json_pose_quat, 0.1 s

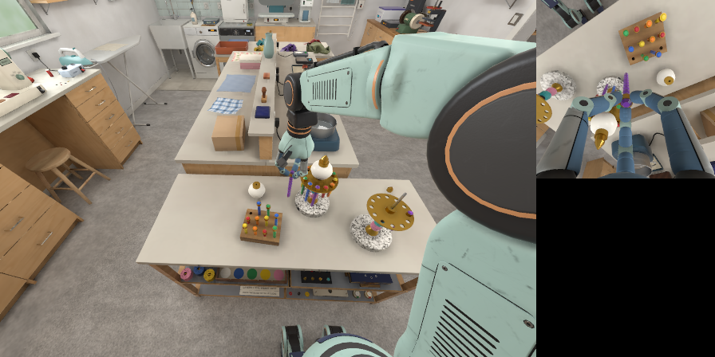R 455 132 316, 1 1 -100, 86 51 1, 14, tips 0 -14 146, 13 8 146, -13 7 146. Base. Camera 51 210 742, 66 0 -75, 0 -100 0
{"arm": {"position": [0.455, 0.132, 0.316], "rotation": [0.003, 0.494, 0.869, 0.005], "gripper": 0.014, "thumb": [0.000, -0.014, 0.146], "index": [0.013, 0.008, 0.146], "middle": [-0.013, 0.007, 0.146]}, "base": [0.000, 0.000, 0.000]}

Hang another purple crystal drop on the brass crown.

{"arm": {"position": [0.448, 0.078, 0.322], "rotation": [0.003, 0.495, 0.869, 0.001], "gripper": 0.000, "thumb": [0.000, -0.006, 0.142], "index": [0.003, 0.002, 0.140], "middle": [-0.003, 0.001, 0.140]}}
